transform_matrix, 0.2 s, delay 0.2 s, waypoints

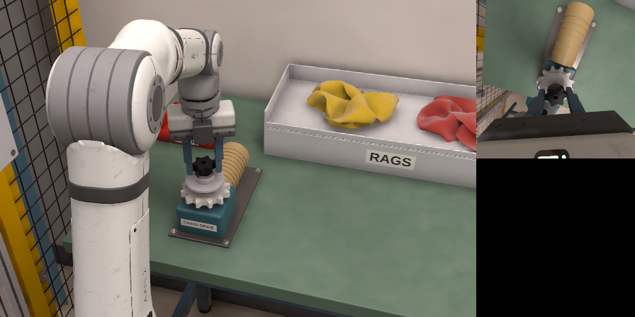R 514 134 990, 0 0 -100, 55 -83 0, 41. Camera -199 -291 1612, 72 36 -59, 44 -90 -2
matrix: 0.835 0.551 0.000 0.514 0.551 -0.835 0.002 0.134 0.001 -0.002 -1.000 0.990; gripper: 0.041

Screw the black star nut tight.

matrix: 0.888 0.461 0.000 0.514 0.461 -0.888 0.002 0.134 0.001 -0.002 -1.000 0.991; gripper: 0.030
